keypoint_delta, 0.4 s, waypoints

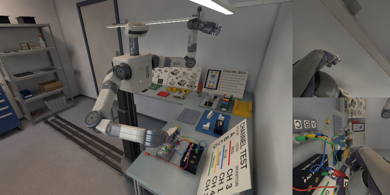R 147 554 561, 71 70 -4, 14 -8 99, 2, tips 18 34 106, 19 57 108, 7 45 62, -10 43 56, -22 42 51. L 419 0 1016, -27 14 -95, -96 -16 25, 96, tips 15 12 123, 21 -106 124, 4 -106 125, -13 -107 122, -28 -104 102. Base. Camera 722, -2 43 90, 100 6 0

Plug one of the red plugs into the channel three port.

R562571506550430501547431492t501513493i502488493m500500500r500500500l501499501 L500500500
